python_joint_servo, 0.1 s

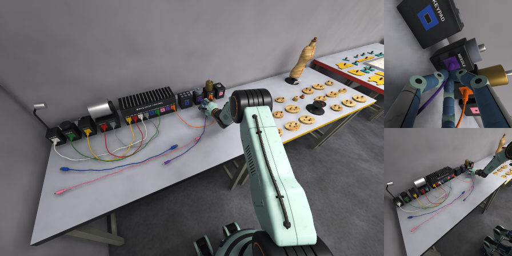R joints 19 59 81 -31 -48 76, 751 -176 48, 97 7 -25, 19 -83 53, 2, tips 0 -7 148, 7 5 147, -8 6 148. Torso joints 255. Base. Camera 45 182 681, 62 -24 -75, -37 -93 0
arm.servo_j([0.332, 1.036, 1.410, -0.543, -0.845, 1.322])
arm.gripper.move(0.002)
arm.move_thumb(0.000, -0.007, 0.148)
arm.move_index(0.007, 0.005, 0.147)
arm.move_middle(-0.008, 0.006, 0.148)
torso.move(0.255)
base.move(0.000, 0.000, 0.000)

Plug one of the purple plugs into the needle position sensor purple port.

arm.servo_j([0.326, 1.058, 1.387, -0.512, -0.872, 1.303])
arm.gripper.move(0.000)
arm.move_thumb(0.000, -0.007, 0.146)
arm.move_index(0.007, 0.004, 0.147)
arm.move_middle(-0.005, 0.001, 0.146)
